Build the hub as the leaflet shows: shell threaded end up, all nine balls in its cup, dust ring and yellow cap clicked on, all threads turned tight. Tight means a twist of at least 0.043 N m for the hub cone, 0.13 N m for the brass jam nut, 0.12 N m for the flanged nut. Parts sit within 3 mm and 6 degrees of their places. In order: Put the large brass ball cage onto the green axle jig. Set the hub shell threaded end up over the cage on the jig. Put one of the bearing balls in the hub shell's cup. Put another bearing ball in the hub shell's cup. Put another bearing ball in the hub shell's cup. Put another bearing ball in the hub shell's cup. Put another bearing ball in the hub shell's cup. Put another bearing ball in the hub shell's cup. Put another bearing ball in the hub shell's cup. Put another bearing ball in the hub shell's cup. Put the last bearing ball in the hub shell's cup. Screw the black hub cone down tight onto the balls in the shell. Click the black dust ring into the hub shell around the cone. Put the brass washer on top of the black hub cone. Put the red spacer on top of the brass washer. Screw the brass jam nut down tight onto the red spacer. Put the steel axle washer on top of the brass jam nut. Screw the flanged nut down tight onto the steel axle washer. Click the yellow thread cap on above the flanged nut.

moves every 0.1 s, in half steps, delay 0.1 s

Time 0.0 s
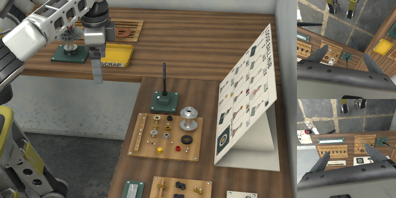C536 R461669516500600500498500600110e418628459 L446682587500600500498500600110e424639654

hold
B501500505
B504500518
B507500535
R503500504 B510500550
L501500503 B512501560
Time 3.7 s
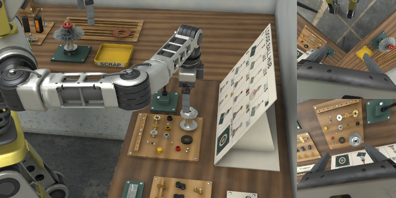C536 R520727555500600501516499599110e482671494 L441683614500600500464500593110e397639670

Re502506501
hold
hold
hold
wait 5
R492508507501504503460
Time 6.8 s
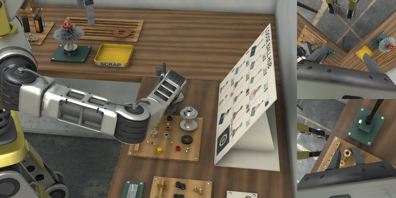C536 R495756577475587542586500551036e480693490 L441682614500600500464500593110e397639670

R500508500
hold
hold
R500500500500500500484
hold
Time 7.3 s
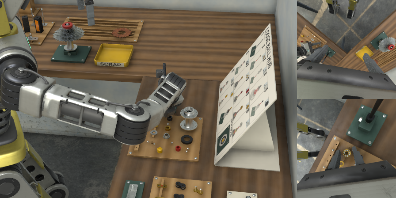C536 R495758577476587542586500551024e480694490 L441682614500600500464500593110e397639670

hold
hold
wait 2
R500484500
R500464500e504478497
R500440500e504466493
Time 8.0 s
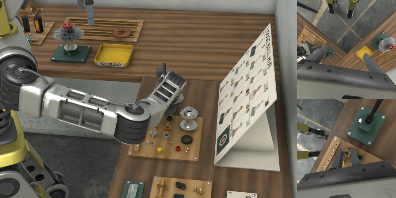C536 R495754577476587542586500551023e480691490 L441682614500600500464500593110e397639670

R500422500
R502408505500504500500
R505404516500510500500
R511412538499516502500
R516424557499522502500
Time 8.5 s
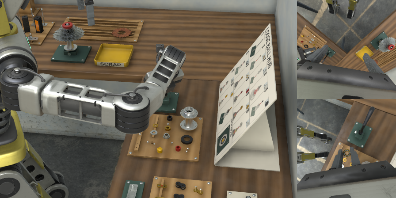C536 R496731581479588543590500544023e481681490 L441682614500600500464500593110e397639670

R521436573500524500500
R523446579500524500500
R521460573500516500500
R516474562
R511494543501502498500
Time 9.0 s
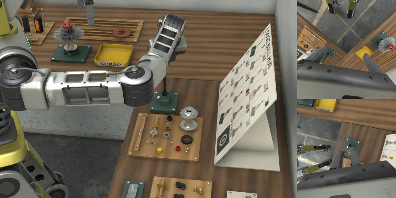C536 R502718600485588546596501529023e484675508 L441682614500600500464500593110e397639670

R507506524
R504508509
hold
hold
hold
R500508500
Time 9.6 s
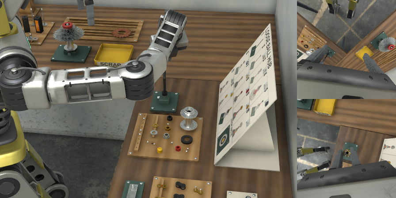C536 R503719603486588546596500529023e484675511 L441682614500600500464500593110e397639670

R500516500
R500518500
R500520500
R500528500e499506497
R500538500
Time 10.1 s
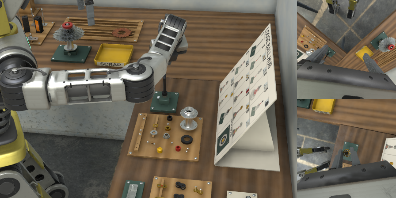C536 R503724603486588546596500529023e484677511 L441683614500600500464500593110e397639670

R500552500
R500570500
R500576500
R500572500
R500558500
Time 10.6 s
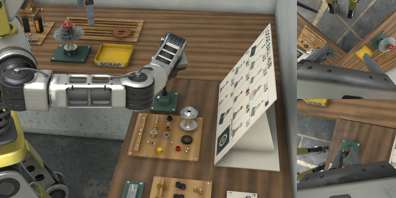C536 R503742603486588546596500529023e483686512 L441682614500600500464500593110e397639670

R500542500
R500528500
R498520499
R500510500
R500504500500500500509
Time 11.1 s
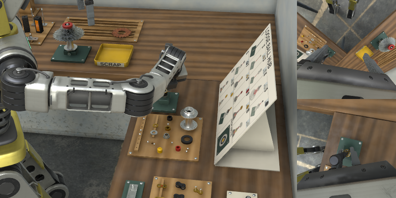C536 R503749603486588546596500529023e483689512 L441682614500600500464500593110e397639670

hold
hold
R500500500
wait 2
R503490490
R508478477500502500500
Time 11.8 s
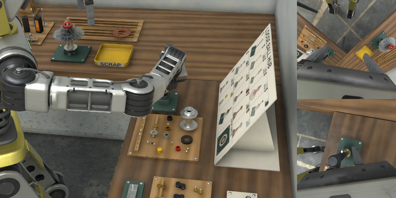C536 R503749603486588546596500529032e483690512 L441682614500600500464500593110e397639670

R517464457496506500500
R524458440488514500514
R530466434474530502500
R535480433462544502500
R539488430456552501500
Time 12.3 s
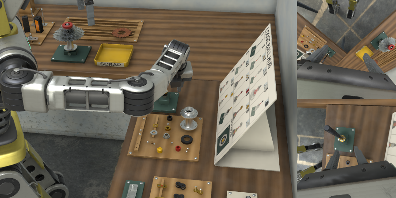C536 R510740587494594532600504507046e484680504 L441682614500600500464500593110e397639670

R541494427456552501500
R538496432461546501500e500468521
R534498439468540500500e499472518
R526500453479526500500e500484509
R519502465488510500500e500498500
